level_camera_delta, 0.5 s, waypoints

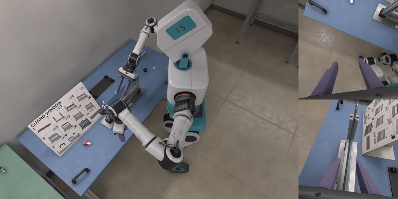R -211 1178 881, -38 75 -54, -82 0 58, 44. L -144 1013 486, 0 100 0, 9 0 100, 56. Base. Camera 2116, -1 82 57, 100 1 0

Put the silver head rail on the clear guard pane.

R500480501500500500513 B500500500
